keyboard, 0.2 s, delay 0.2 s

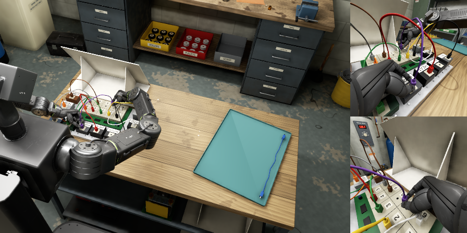R -262 1142 1112, -65 75 -13, -19 0 98, 0, tips 14 30 105, 13 48 105, 5 38 53, -9 36 47, -18 35 43. L -401 1157 970, 56 69 -46, -61 -4 -79, 0, tips 12 -31 104, 15 -49 106, 6 -38 52, -9 -36 47, -18 -35 43. Base. Camera 1214, 3 74 67, 100 -5 0

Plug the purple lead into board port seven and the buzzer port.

R> x1 L> f2 w1
